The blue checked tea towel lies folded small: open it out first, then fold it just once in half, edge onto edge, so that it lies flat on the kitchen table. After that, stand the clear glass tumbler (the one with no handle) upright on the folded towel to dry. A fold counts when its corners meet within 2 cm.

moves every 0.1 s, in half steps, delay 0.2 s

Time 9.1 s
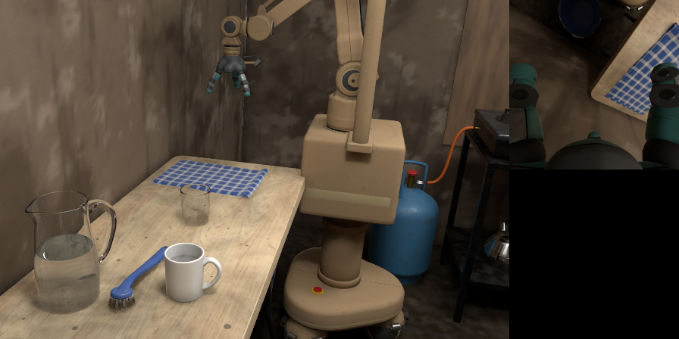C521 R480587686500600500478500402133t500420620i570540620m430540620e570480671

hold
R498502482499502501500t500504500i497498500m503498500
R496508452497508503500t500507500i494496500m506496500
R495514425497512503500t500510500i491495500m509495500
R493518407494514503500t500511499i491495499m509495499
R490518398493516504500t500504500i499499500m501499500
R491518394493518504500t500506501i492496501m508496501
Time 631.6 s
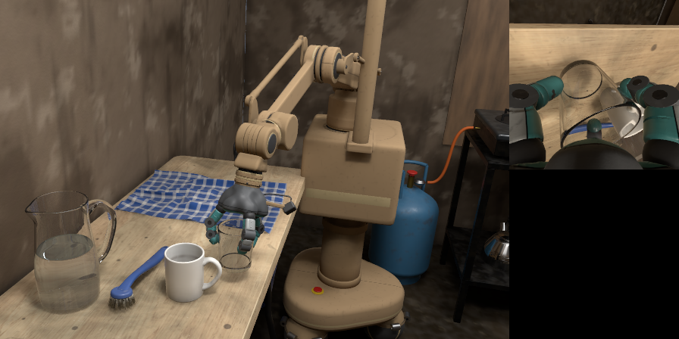C521 R495626479484593467437465431073t500450619i539522619m460523619e548544590

R490496608500512500500
R488498611503512500500
R487498608503512500500
R487496608501514499500
R490496608501514499500
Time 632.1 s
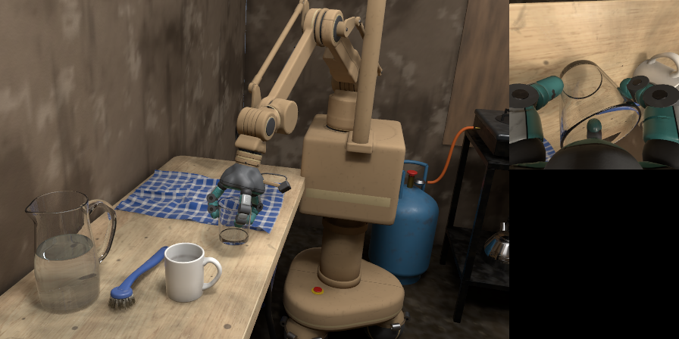C521 R493625503481593469431464436073t500450619i538522619m460523619e548525599

R489496609501512499500
R489498609501512501500
R487498608501514501500
R487498608503514500500
R487498608501512499500
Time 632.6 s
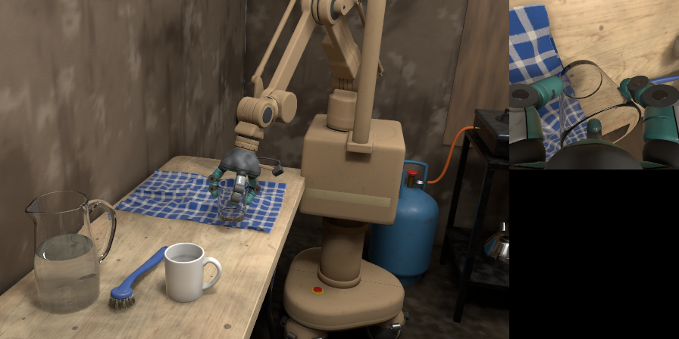C521 R490624534476593471424464446073t500450619i538522619m460523619e548508613

R487498608501512499500
R489498609501512499500
R490498608500514500500
R489498606501514501500
R487498605503512500500
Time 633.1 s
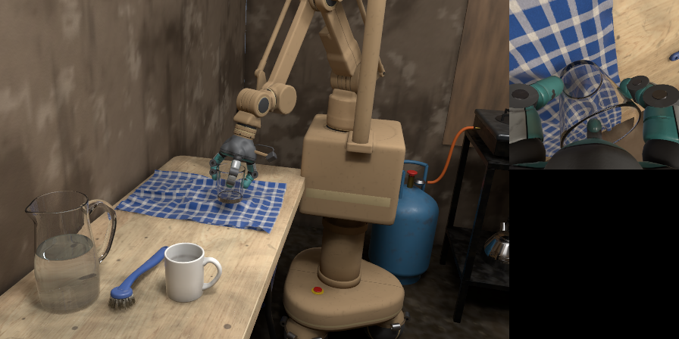C521 R487624562474593474418465455073t500450619i538522619m460523619e546500625

R489500598501512499500
R491514575500510500500
R495528548
R496540521503502500500
R499538507
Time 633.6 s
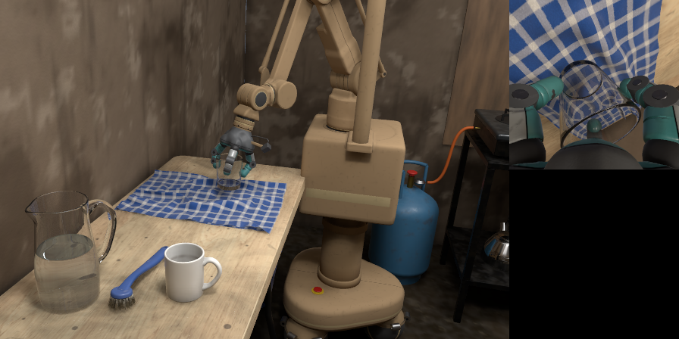C521 R485626583472593476415464462073t500450619i538522619m460523619e544497632

R500524500
hold
hold
hold
R500498500
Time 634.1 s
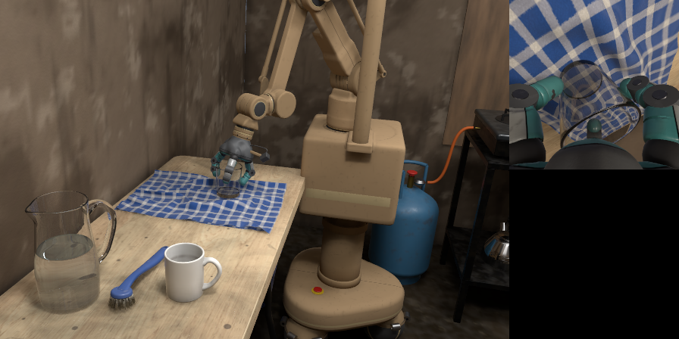C521 R485633584472593477414465462073t500450619i538522619m460523619e539502629

R500500500
R500502500
R501504501
R501504501
R500502500
R500502500
R501504501
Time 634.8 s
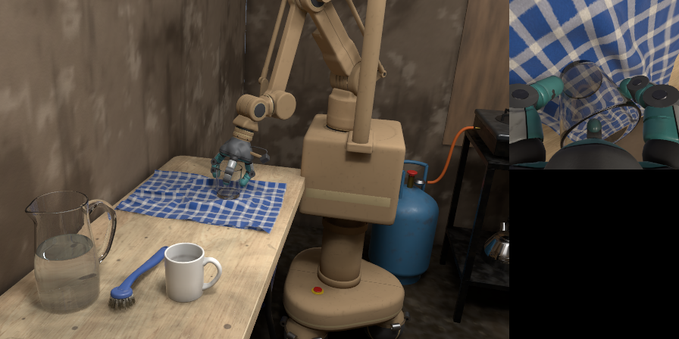C521 R485634584472593477414465462073t500450619i538522619m460523619e539503629

R501504501
R500496500
hold
hold
hold
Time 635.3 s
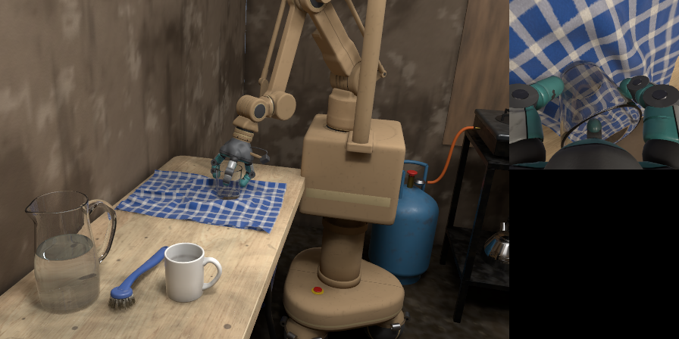C521 R485634584472593478414465462073t500450619i538522619m460523619e539503629

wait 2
R500500500t500503500i496498499m505498499
Rt500501500i499500500m501500500
Rt500499500i501500500m499500500
hold
Rt500499500i501500500m499500500
Rt500498500
Rt500494500i504503500m495503500
Rt500491500i512507500m490506500
Rt500489500i513508500m489507500
Rt500489500i513507500m489506500
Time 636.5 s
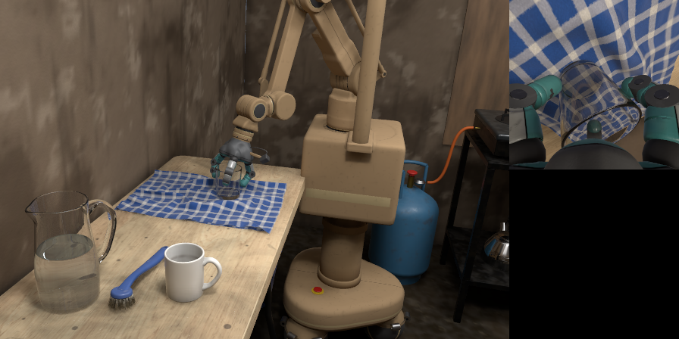C521 R485634584472593477414465462082t500445619i542524620m456525620e538503628

Rm492504500
Rt500496500
Rt500500501
Rt500501500
hold
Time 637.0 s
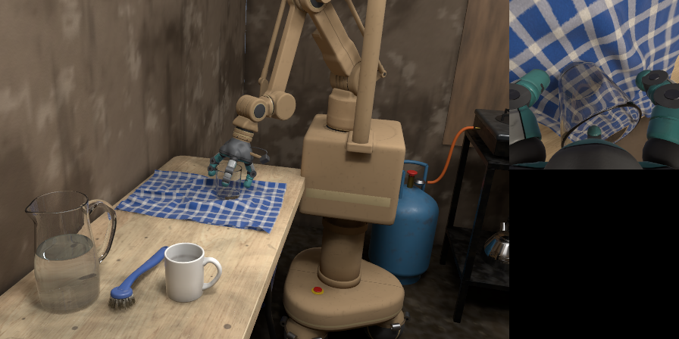C521 R485634584472593477414465462110t500434620i556532620m444533620e538503628

hold
R503472503
R504444504
R506422506
R504414504
R504412504
R506414506
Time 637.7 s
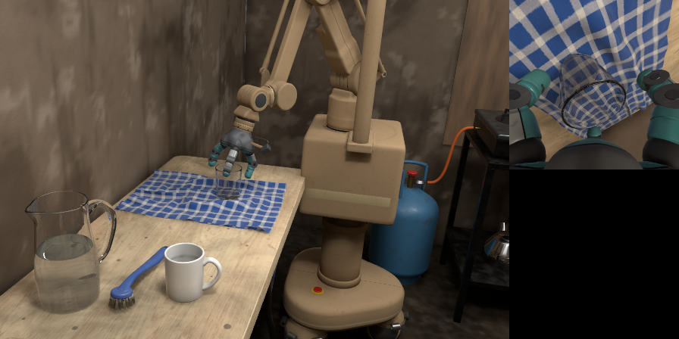C521 R486622585472593478414465462109t500435620i556532620m444533620e548493637

R504430504
R503450503
R500474500
hold
hold
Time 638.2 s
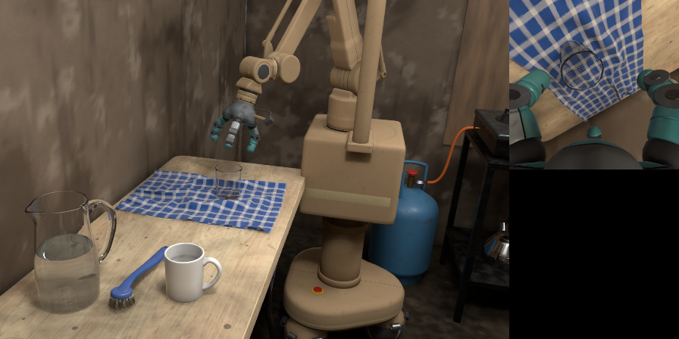C521 R487605586472593478414465462110t500435620i556532620m444533620e559486646

hold
R496482518
R493466535
R495468534
hold
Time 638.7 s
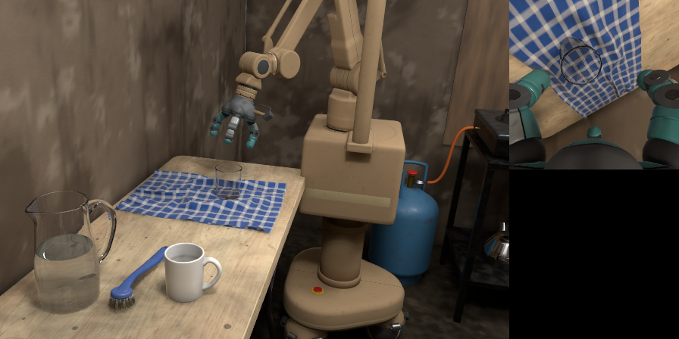C521 R486601589472593477414465462110t500435620i556532620m444533620e562484649

R499498501
hold
hold
hold
hold
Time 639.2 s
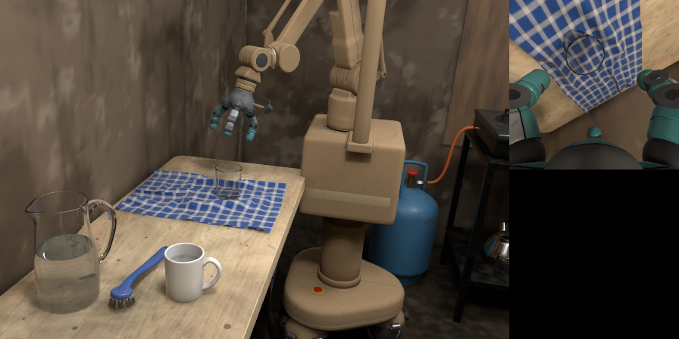C521 R485599591472593477414465462110t500435620i556532620m444533620e563484651

hold
hold
hold
hold
hold
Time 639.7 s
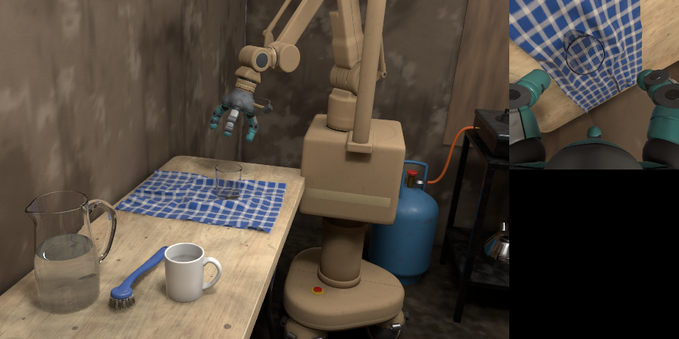C521 R485599591472593477414465462110t500435620i556532620m444533620e563484651

hold
hold
hold
hold
hold
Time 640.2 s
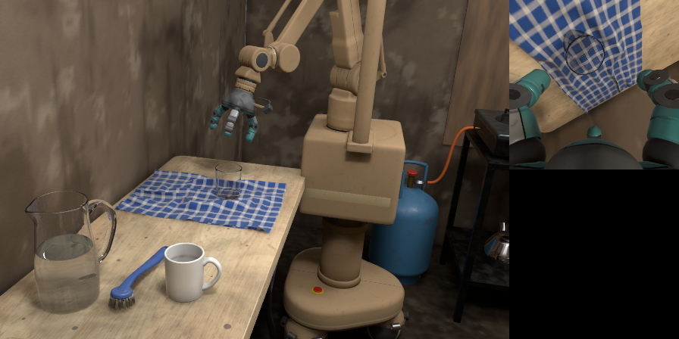C521 R485599591472593477414465462110t500435620i556532620m444533620e563484651

done
